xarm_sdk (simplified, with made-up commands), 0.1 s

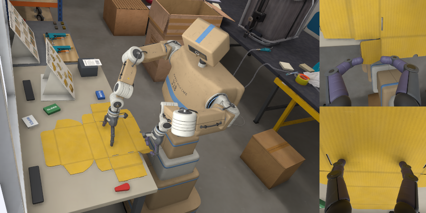R 451 -42 815, 10 0 -100, 1 100 0, 126, tips 0 -76 146, 0 75 146. L 288 138 847, 14 -13 -98, -1 -99 13, 37, tips 0 25 130, 0 -29 130. Base. Camera 862 961 1942, -44 -64 -62, -89 41 21
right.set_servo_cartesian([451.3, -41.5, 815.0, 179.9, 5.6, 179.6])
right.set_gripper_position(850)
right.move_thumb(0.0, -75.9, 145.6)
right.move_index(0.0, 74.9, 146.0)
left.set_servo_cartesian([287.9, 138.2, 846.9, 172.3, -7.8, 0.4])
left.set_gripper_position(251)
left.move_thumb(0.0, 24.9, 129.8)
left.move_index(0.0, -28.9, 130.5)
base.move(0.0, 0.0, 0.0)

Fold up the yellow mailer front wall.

right.set_servo_cartesian([450.0, -42.7, 803.8, 179.7, 5.3, 179.5])
right.set_gripper_position(804)
right.move_thumb(0.0, -70.9, 147.6)
right.move_index(0.0, 72.4, 147.6)
left.set_servo_cartesian([286.5, 113.4, 856.5, 173.5, -8.0, 0.3])
left.set_gripper_position(150)
left.move_thumb(0.0, 25.4, 130.6)
left.move_index(0.0, -14.5, 127.1)
base.move(0.1, 0.0, 0.0)
